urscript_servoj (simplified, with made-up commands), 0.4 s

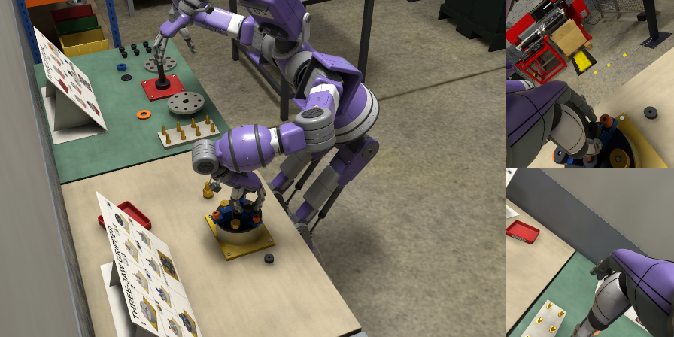R joints 132 47 -51 125 -94 116 -110, 422 -156 331, 0 0 -100, 100 0 0, 96, tips 15 -12 123, 21 106 124, 4 106 125, -13 107 122. L joints 145 58 -123 85 114 -115 -164, 428 391 121, 0 0 -100, 99 -12 0, 27, tips 15 -25 124, 24 -67 125, 6 -67 125, -10 -40 66. Torso joints 358. Base. Camera 888 1447 1211, -32 -70 -64, -90 43 -2
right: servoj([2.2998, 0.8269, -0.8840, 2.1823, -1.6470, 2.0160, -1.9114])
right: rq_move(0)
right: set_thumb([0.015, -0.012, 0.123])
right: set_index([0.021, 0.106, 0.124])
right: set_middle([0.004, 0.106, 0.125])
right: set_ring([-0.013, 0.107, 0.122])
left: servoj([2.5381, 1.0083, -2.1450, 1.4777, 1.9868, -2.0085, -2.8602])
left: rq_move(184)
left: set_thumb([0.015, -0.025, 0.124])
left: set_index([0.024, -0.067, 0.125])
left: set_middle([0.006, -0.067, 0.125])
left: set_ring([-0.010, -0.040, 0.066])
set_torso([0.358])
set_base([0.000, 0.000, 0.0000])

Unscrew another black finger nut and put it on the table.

left: servoj([2.5282, 1.0124, -2.1381, 1.4509, 2.0171, -2.0017, -2.8055])
left: rq_move(236)
left: set_thumb([0.015, -0.029, 0.124])
left: set_index([0.024, -0.062, 0.125])
left: set_middle([0.006, -0.064, 0.124])
